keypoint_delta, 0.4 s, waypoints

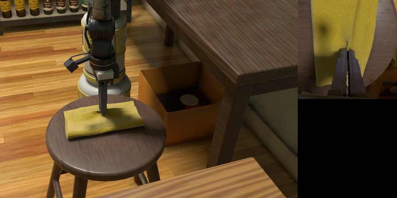R -84 630 787, 0 100 0, -33 0 95, 2. Camera 1137, 4 60 80, 100 -7 0

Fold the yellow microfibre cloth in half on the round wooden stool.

R488508531499501505502501497
